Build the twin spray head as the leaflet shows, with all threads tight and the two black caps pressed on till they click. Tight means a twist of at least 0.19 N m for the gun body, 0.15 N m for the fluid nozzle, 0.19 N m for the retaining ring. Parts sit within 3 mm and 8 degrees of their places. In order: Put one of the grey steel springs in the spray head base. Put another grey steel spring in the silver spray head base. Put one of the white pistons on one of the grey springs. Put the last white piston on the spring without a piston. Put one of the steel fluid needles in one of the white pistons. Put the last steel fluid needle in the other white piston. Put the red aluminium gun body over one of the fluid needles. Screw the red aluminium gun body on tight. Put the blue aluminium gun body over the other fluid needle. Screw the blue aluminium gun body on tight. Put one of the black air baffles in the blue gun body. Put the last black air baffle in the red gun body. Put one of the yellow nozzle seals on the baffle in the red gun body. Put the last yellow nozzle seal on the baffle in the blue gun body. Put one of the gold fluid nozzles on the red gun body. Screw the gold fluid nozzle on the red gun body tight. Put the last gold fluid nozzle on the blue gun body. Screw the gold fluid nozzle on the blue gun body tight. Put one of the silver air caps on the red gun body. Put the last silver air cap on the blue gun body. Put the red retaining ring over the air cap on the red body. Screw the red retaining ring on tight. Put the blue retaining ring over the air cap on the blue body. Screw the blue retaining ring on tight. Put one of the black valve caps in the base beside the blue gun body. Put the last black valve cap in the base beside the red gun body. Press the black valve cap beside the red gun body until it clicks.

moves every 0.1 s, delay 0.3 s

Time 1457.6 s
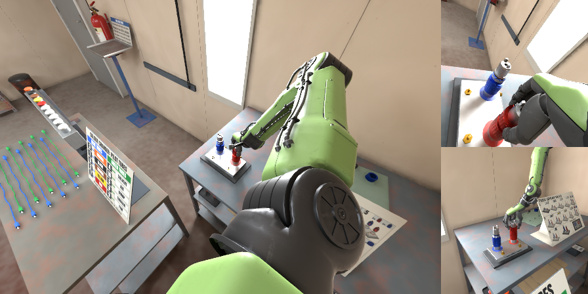C550 R521665382495600500482499598038t515520624i524572626m507574626r490542556e561553343 E448550

Rt499500500i500499500m500500501r501499500
Rt499498500i500501500m500501501
Rt499497500i500502500m500503500
Rt500496500i500503500m500503500
Rt500493500i499509499m500507499r500499502
Rt500492500i499511499m500508500r500499505
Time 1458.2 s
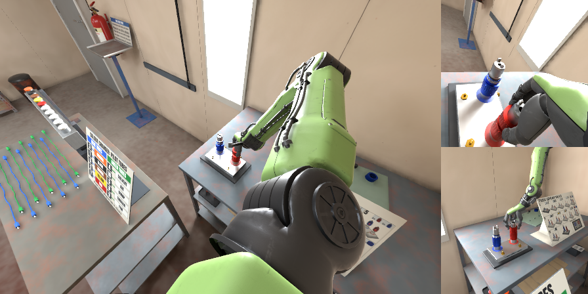C550 R521665382490600500491499600041t515518624i524574626m506575626r490542556e560553344 E448550

Ri500508500r500498506
Ri500503500m500503500r500499506
Rr500500505
R499500500500497498500i500499500r500500504
R499500500501491494500
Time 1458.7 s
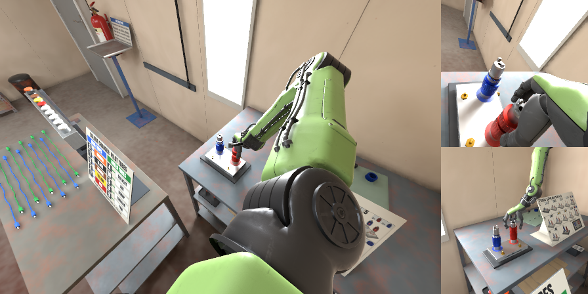C550 R521665382490600500491499600061t515509624i524586626m506585626r490540561e560553344 E448550

R498500500501486493500
R498500500500484494500
R500500500499484497500
R500500500500484499500
R500500500500484500500
